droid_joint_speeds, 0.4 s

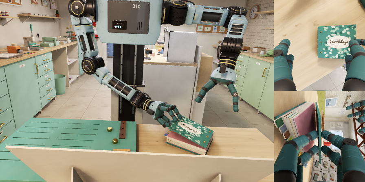R joints 1 -7 -62 62 -134 -21 134, 358 225 68, 68 73 -12, 7 10 99, 3, tips 18 -9 130, 19 11 130, -19 11 130, -19 -8 130. L joints 67 92 -91 119 -100 44 -95, 426 348 180, 36 -23 -91, -54 -84 0, 112, tips 18 66 131, 19 -66 131, -19 -66 131, -19 66 131. Torso joints 835. Base. Camera 1062 40 441, -94 2 -33, 0 100 4

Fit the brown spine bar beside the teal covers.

[-0.04, 0.05, 0.00, 0.07, 0.00, 0.01, -0.02, 0.98, 0.000, 0.000, 0.000, 0.000, 0.000, 0.000, 0.000, 0.000, 0.000, 0.000, 0.000, 0.000, 0.00, 0.00, 0.00, 0.00, 0.00, 0.00, 0.00, 0.00, 0.000, 0.000, 0.000, 0.000, 0.000, 0.000, 0.000, 0.000, 0.000, 0.000, 0.000, 0.000, 0.000, 0.000, 0.000, 0.000]
